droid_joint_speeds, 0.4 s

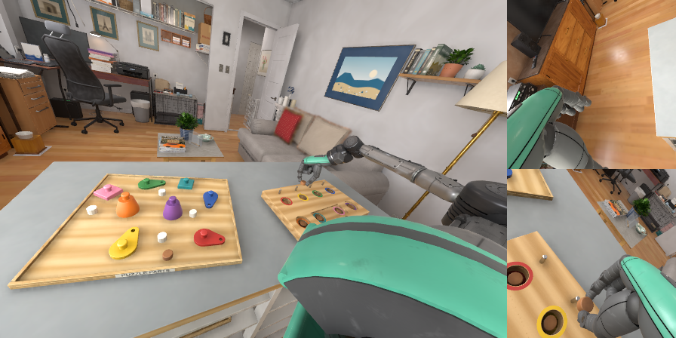R joints 88 125 -81 83 127 -57 -47, 288 -711 90, 1 -1 -100, 100 -7 1, 8, tips 15 30 124, 15 62 126, 7 45 63, -10 43 56, -22 42 51. L joints 126 55 -53 109 89 -116 51, 447 220 385, 0 0 -100, -100 0 0, 96, tips 15 12 123, 21 -106 124, 4 -106 125, -13 -107 122, -28 -104 102. Torso joints 150. Base. Head -55 20. Camera 179 -77 414, 43 -77 -47, -79 -57 21

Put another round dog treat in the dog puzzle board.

[0.22, -0.07, -0.29, -0.57, 0.16, -0.16, -0.46, 1.00, 0.000, 0.000, 0.000, 0.000, 0.000, 0.000, 0.000, 0.000, 0.000, 0.000, 0.000, 0.000, 0.000, 0.000, 0.000, 0.00, 0.00, 0.00, 0.00, 0.00, 0.00, 0.00, 0.00, 0.000, 0.000, 0.000, 0.000, 0.000, 0.000, 0.000, 0.000, 0.000, 0.000, 0.000, 0.000, 0.000, 0.000, 0.000, 0.000, 0.000, 0.000, 0.000, 0.00, 0.00]
